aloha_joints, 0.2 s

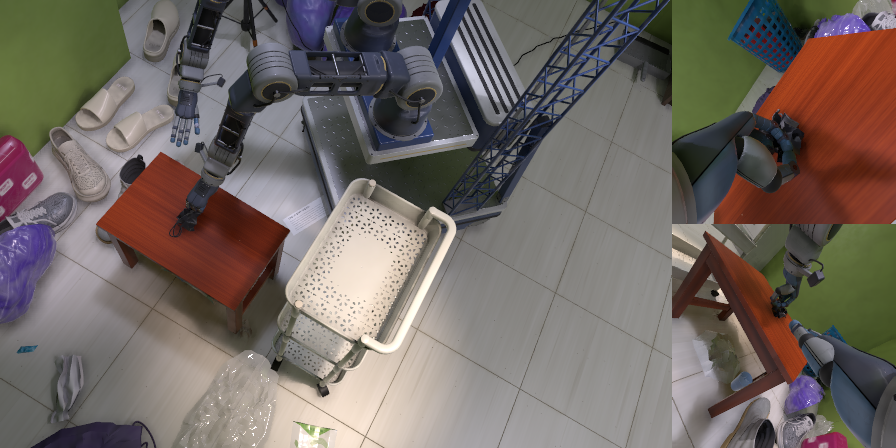R joints 20 79 12 85 -101 -41 23, 732 -84 388, 11 25 -96, 40 88 27, 24, tips 46 87 63, 22 121 81, 3 127 88, -15 122 82. L joints -2 73 2 95 56 -30 -18, 754 164 375, 1 0 -100, -78 -62 0, 0, tips 14 -30 90, 18 -39 91, 6 -37 54, -8 -36 48. Torso joints 256. Camera 794 878 1842, -25 -35 -90, -95 28 16
[-0.036, 1.270, 0.029, 1.651, 0.980, -0.521, -0.318, 0.00, 0.014, -0.030, 0.090, 0.018, -0.039, 0.091, 0.006, -0.037, 0.054, -0.008, -0.036, 0.048, 0.349, 1.374, 0.217, 1.484, -1.765, -0.719, 0.405, 0.30, 0.046, 0.087, 0.063, 0.022, 0.121, 0.081, 0.003, 0.127, 0.088, -0.015, 0.122, 0.082, 0.256]

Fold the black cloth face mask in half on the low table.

[-0.048, 1.295, 0.049, 1.671, 0.954, -0.566, -0.271, 0.00, 0.015, -0.033, 0.089, 0.017, -0.035, 0.087, 0.006, -0.037, 0.054, -0.008, -0.035, 0.049, 0.349, 1.374, 0.217, 1.484, -1.765, -0.719, 0.405, 0.30, 0.047, 0.087, 0.063, 0.022, 0.121, 0.081, 0.003, 0.129, 0.085, -0.015, 0.122, 0.082, 0.256]
